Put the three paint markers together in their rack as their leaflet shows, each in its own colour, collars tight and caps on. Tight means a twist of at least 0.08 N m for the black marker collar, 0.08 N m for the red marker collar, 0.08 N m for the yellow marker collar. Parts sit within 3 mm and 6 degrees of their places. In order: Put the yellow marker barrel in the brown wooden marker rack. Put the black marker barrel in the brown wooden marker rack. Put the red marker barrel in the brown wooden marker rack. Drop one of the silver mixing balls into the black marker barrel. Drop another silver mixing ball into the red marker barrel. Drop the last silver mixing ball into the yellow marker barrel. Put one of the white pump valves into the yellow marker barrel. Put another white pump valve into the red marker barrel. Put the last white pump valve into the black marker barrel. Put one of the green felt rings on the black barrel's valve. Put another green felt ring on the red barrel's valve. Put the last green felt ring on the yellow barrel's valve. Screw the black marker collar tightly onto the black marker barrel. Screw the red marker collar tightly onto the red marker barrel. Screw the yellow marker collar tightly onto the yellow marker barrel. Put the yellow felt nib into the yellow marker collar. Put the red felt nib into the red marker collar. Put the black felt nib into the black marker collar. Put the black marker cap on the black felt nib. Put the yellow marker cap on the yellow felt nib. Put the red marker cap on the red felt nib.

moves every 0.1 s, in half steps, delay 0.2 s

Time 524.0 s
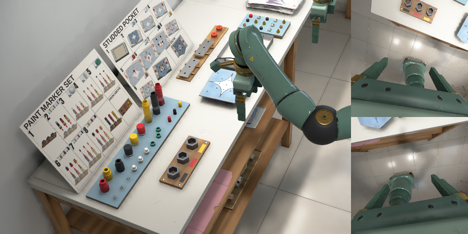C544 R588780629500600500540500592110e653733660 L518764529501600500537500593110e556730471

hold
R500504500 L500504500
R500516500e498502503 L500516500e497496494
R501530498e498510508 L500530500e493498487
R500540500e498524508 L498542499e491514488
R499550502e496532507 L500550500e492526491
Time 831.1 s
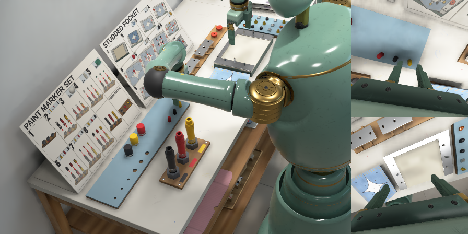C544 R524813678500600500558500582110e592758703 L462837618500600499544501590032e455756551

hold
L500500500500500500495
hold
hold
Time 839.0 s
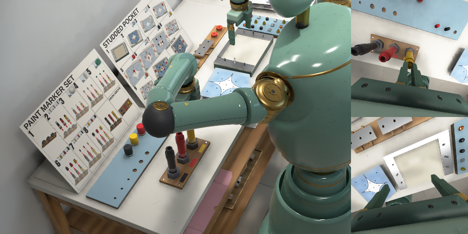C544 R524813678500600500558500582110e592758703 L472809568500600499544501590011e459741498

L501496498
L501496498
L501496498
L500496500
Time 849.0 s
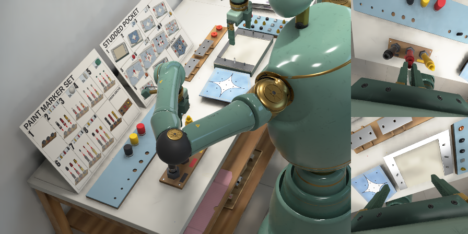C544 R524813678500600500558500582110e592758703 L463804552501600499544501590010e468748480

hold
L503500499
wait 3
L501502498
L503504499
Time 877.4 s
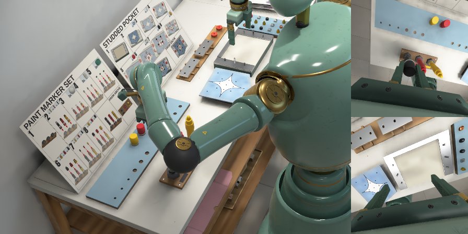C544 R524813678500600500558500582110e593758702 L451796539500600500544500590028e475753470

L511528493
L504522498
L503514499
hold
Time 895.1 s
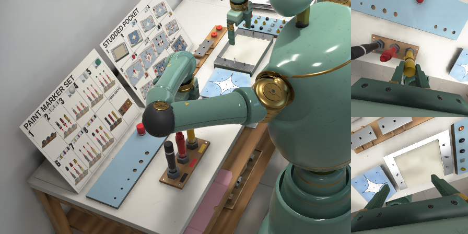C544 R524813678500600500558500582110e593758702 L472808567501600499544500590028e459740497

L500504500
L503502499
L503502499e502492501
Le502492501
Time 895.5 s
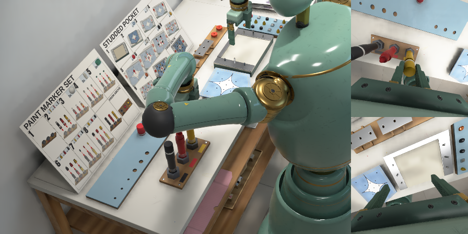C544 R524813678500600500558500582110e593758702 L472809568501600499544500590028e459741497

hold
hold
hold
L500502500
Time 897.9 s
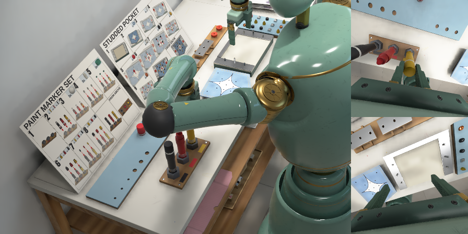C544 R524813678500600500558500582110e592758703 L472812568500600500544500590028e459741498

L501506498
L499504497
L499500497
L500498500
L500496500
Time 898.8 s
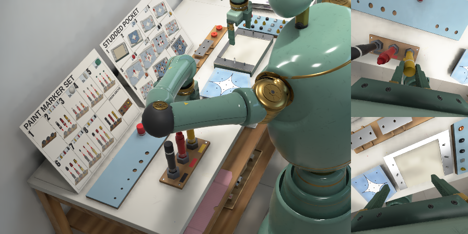C544 R524813678500600500558500582110e592758703 L472811568501600499544500590028e459741498

hold
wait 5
L501502498
hold
L500504500
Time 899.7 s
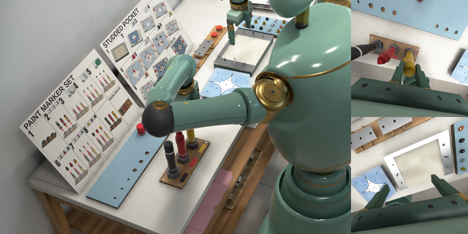C544 R524813678500600500558500582110e592758703 L472811568501600499544500590028e459741498

hold
L500502500
hold
hold
L501502498500500500515
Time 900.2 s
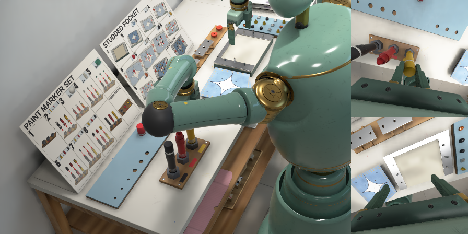C544 R524813678500600500558500582110e592758703 L472812568500600499544501590028e459741498

L500502500500500500511
hold
hold
L501498498
hold
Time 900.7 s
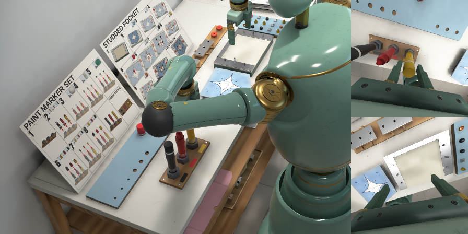C544 R524813678500600500558500582110e592758703 L471812568501600499544501590039e459741498

hold
hold
L502492501
L502482501
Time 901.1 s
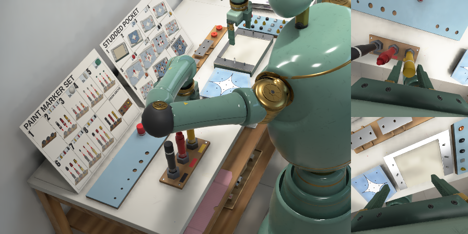C544 R524813678500600500558500582110e592758703 L471812568501600499544501590039e459741498

L501466498
L498456499
L485452506
L467454514
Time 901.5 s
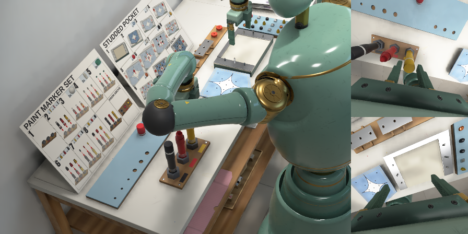C544 R524813678500600500558500582110e592758703 L471805568500600499544500590039e460738497

L441470524
L419488534
L410500537
L410502537
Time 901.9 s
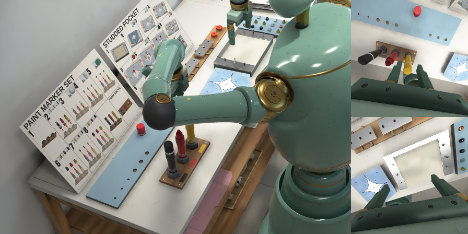C544 R524813678500600500558499582110e592758703 L459798573501600499544500590039e459736501

L410502537
L410506537
L414522534
L424540533
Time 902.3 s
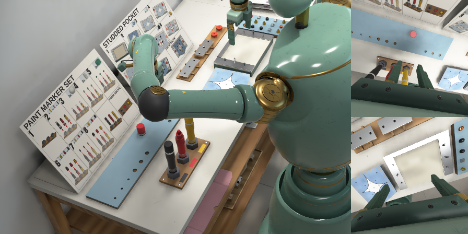C544 R524813678500600500558499582110e592758703 L439799581501600499544500590039e456737511

L445564524
L467584514
L488588505
L497582501
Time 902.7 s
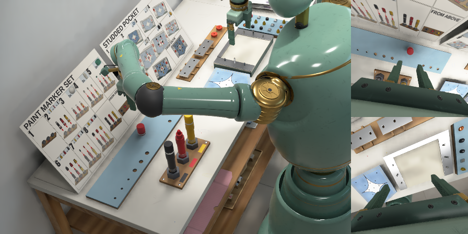C544 R524813678500600500558499582110e592758703 L427812587502600499544501590039e453745520

L500568500
L503552499
L503536499
L501522498
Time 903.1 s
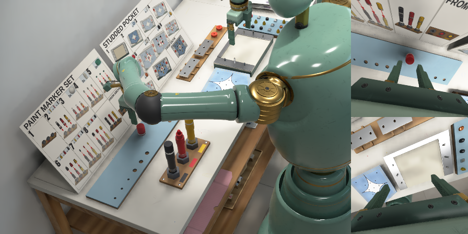C544 R524813678500600500558500582110e592758703 L426827587501600499544501590039e451753522

L501510498
hold
hold
hold
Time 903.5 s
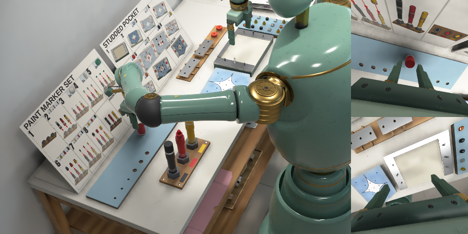C544 R524813678500600500558500582110e592758703 L427831587501600499544501590039e451755522

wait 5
L502504501
L503510502e502498505
L503518502
L503526499
L501530498
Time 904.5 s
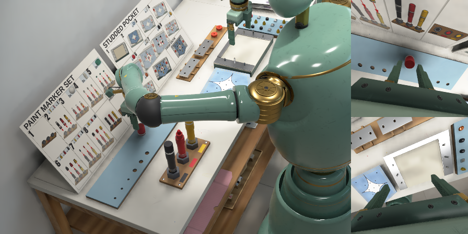C544 R524813678500600500558500582110e593758702 L427832587500600499544501590039e452755523

L498528499
L500520500
L503512499
hold
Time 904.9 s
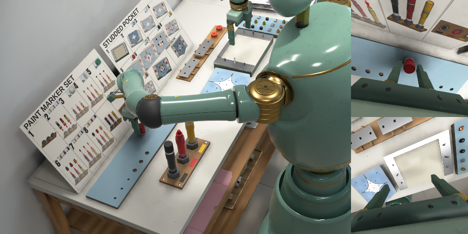C544 R524813678500600500558500582110e593758702 L427839587501600499544501590039e451759524

hold
hold
L500498500500500500461
hold
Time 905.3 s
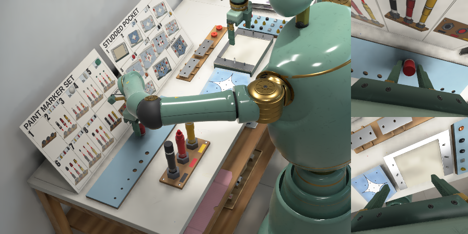C544 R524813678500600500558500582110e593758702 L427840587501600499544501590039e451759524

hold
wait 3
L501492498
L501482498
L500470500
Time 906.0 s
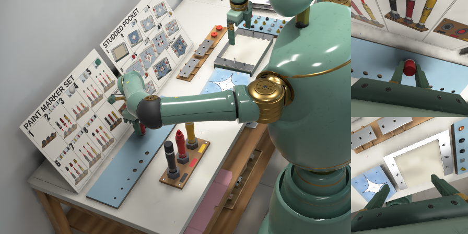C544 R524813678500600500558500582110e593758702 L427839587501600499544501590028e451759524

L500460500
L501444498
L501430498
L503420499500500500500
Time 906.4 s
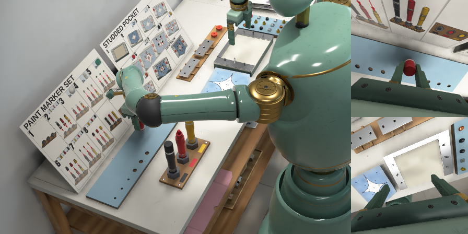C544 R524813678500600500558500582110e593758702 L427831587500600499544501590028e452754522

L503416499
L504414498
L508414493
L520420481
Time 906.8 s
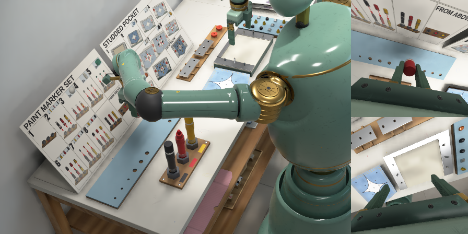C544 R524813678500600500558500582110e593758702 L427812587500600500544500590028e453746520

Re502500501 L534432469e514458462
L547454453
L558472446
L563486441
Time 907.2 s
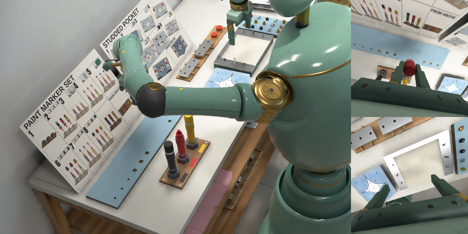C544 R524813678500600500558500582110e593758702 L434798580500600500544500590028e456738511

L565496438
L565500438
L562500439
L562502439
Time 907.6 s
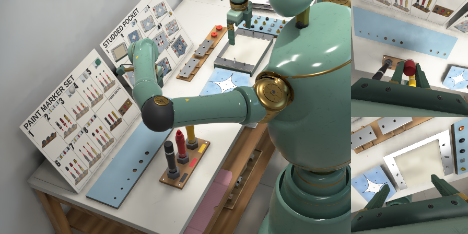C544 R524813678500600500558500582110e593758702 L447796567499600500544500590028e461738496

L563504441
L554508450
L543516460
L528524475
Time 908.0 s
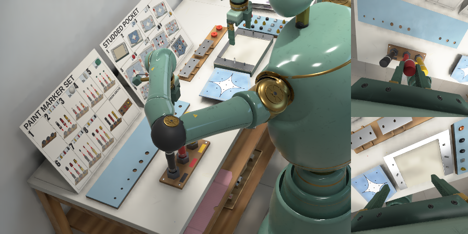C544 R524813678500600500558500582110e593758702 L460797555500600500544500590028e467743483

L511526488
L505522496
L503516499
hold
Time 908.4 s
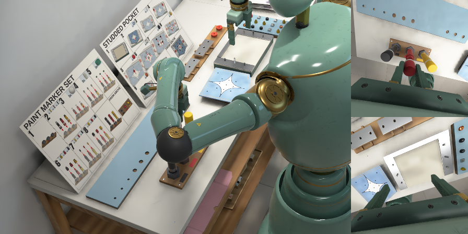C544 R524813678500600500558500582110e593758702 L464802552500600499544501590028e468747479

L501502498
hold
hold
hold
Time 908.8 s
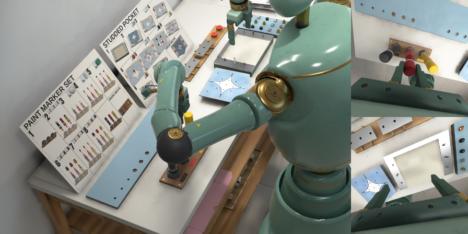C544 R524813678500600500558500582110e593758702 L464803551500600499544501590028e468747479

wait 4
L501502503
L502504504
L503506502
L502506501
L500506500
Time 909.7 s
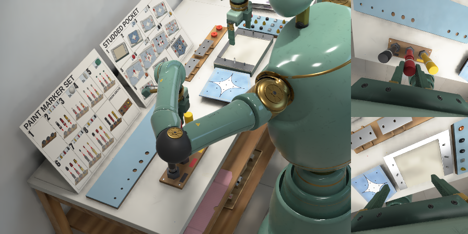C544 R524813678500600500558500582110e592758702 L464804552500600499544501590028e468747480

L501508498
L501510498
L503510499
L502508501
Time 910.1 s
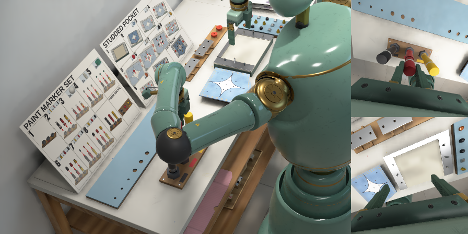C544 R524813678500600500558500582110e593758702 L464806552501600499544501590028e468748480

L502506501
L500504500
L501504498
L501504498
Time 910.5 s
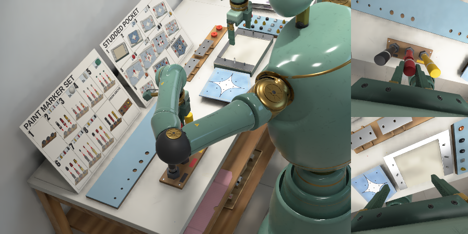C544 R524813678500600500558500582110e593758702 L464808552500600499544501590028e467748480

L500504500
L500502500
L500502500
hold
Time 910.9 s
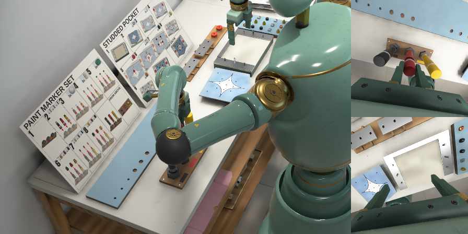C544 R524813678500600500558500582110e593758702 L464809552500600499544501590028e467749480

hold
hold
L503502499
L503504499
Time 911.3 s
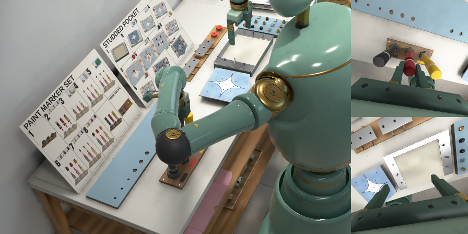C544 R524813678500600500558500582110e593758702 L464809552500600499544501590028e467749480

L500508500
L500508500
L500508500
L501508498
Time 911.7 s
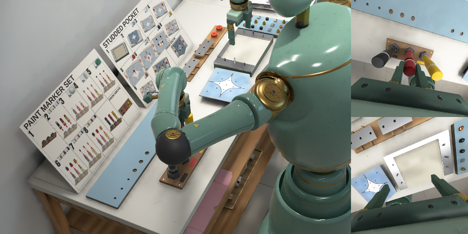C544 R524813678500600500558500582110e593758702 L464811552500600499544501590028e467749480

L501508498
L500508500
L500510500
L500510500
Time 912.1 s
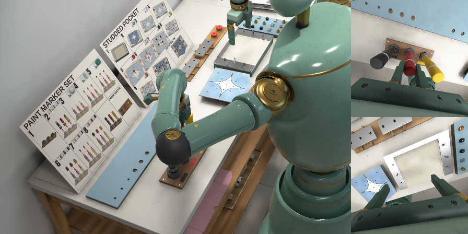C544 R524813678500600500558500582110e593758702 L464812552500600499544501590028e467749480

L501512498
hold
hold
hold
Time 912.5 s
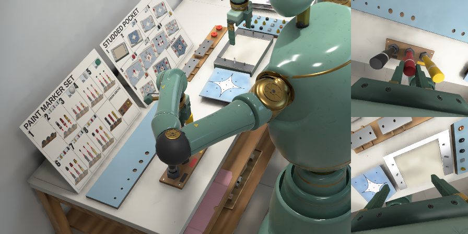C544 R524813678500600500558500582110e592758702 L464812552500600499544501590028e467750480

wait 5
L500508500
L500506500
L500502500
L500500500
L500498500
